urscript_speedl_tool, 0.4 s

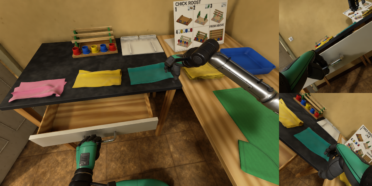R 151 389 440, -1 100 7, -29 -7 95, 58, tips 15 10 124, 21 83 126, 4 83 125, -12 83 122, -27 85 109. L -177 562 187, 1 77 64, 13 64 -76, 0, tips 15 -40 123, 19 -54 125, 5 -50 124, -13 -53 121, -28 -58 110. Base. Head -3 42. Camera 1280, 1 77 64, 100 -1 0

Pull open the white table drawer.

speedl(in_tool([0.000, 0.000, 0.000, 0.00, 0.00, 0.00]), a=5) # right
rq_move(101) # right
set_thumb([0.000, 0.000, 0.000]) # right
set_index([0.000, 0.000, 0.000]) # right
set_middle([0.000, 0.000, 0.000]) # right
set_ring([0.000, 0.000, 0.000]) # right
set_little([0.000, 0.000, 0.000]) # right
speedl(in_tool([0.003, 0.020, -0.013, 0.00, 0.00, 0.00]), a=5) # left
rq_move(255) # left
set_thumb([0.000, 0.000, 0.000]) # left
set_index([0.000, 0.000, 0.000]) # left
set_middle([0.000, 0.000, 0.000]) # left
set_ring([0.000, 0.000, 0.000]) # left
set_little([0.000, 0.000, 0.000]) # left
set_base([0.000, 0.000, 0.000])
set_head([0.00, 0.00])
